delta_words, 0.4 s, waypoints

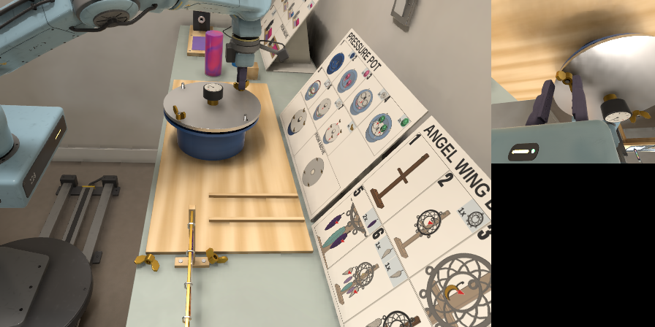R 25 407 860, 0 100 0, 12 0 -99, 30. Base. Camera 549, 5 60 79, 100 -8 0

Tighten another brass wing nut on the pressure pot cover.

R left 1 down 5 away 2 tipaway 0 B500500500
